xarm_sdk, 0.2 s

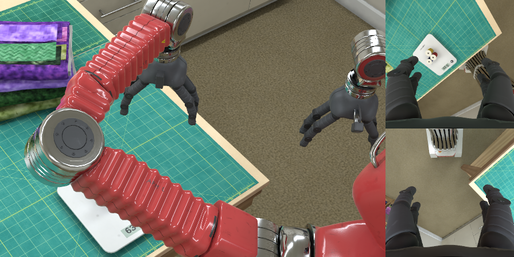R 394 55 233, 0 0 -100, 0 100 0, 126, tips 18 -74 147, 18 74 147, -18 74 147, -18 -74 147. L 381 438 270, 0 0 -100, -2 -100 0, 124, tips 18 70 147, 18 -70 147, -18 -70 147, -18 70 147. Camera -527 375 1218, 67 -1 -74, 9 -99 9
right.set_servo_cartesian([394.4, 55.1, 232.7, 180.0, -0.1, -179.9])
right.set_gripper_position(850)
right.move_thumb(18.4, -73.8, 146.7)
right.move_index(18.4, 73.6, 146.7)
right.move_middle(-18.4, 73.6, 146.7)
right.move_ring(-18.4, -73.6, 146.7)
left.set_servo_cartesian([381.5, 437.5, 269.9, -180.0, 0.1, -1.1])
left.set_gripper_position(833)
left.move_thumb(18.4, 70.0, 146.8)
left.move_index(18.4, -69.6, 146.9)
left.move_middle(-18.4, -69.6, 146.9)
left.move_ring(-18.4, 69.6, 146.9)

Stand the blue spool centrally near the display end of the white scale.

right.set_servo_cartesian([394.3, 55.6, 232.7, 180.0, -0.1, -179.9])
left.set_servo_cartesian([362.0, 463.3, 248.6, -180.0, 0.1, -4.1])
left.set_gripper_position(715)
left.move_thumb(18.4, 60.0, 146.8)
left.move_index(18.4, -59.6, 146.9)
left.move_middle(-18.4, -59.6, 146.9)
left.move_ring(-18.4, 59.6, 146.9)
